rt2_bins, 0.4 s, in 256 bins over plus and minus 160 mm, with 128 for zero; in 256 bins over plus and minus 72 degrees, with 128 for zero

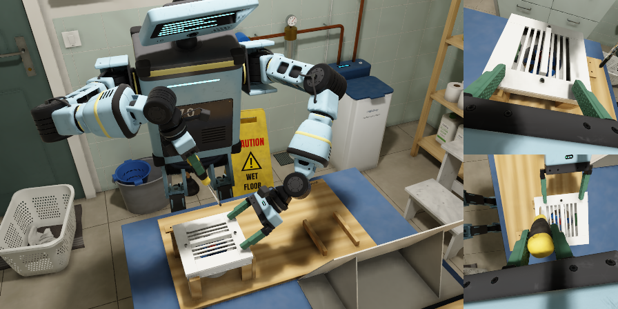R 447 -54 322, 2 34 -94, 98 18 8, 33. L 524 35 133, 5 -84 -54, -100 -7 1, 109. Base. Camera 1322 -148 988, -79 17 -59, 24 97 -3

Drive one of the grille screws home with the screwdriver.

0 159 183 126 102 129 144 255 128 126 121 128 128 128 1 128 128 128
